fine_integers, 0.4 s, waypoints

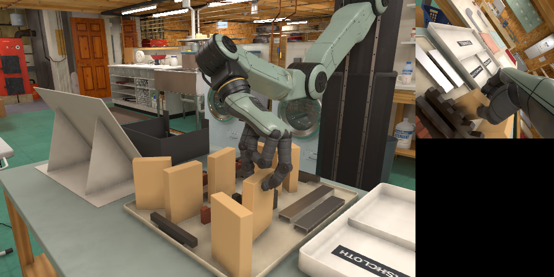R 748 -127 128, 20 -4 -98, 18 98 0, 19, tips 20 37 148, 31 74 150, 9 75 150, -13 48 72. Base. Camera 1277 37 370, -85 -45 -28, -46 89 -2
74832,-12749,12806,2622,29227,-263,1888,1981,3658,14823,3134,7441,15000,854,7472,14979,-1303,4849,7169,0,0,0

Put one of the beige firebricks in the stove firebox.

74694,-12720,15153,2623,29215,-267,407,2330,6791,13584,2872,5860,14464,736,5978,14333,-1407,5029,6804,25,0,-4
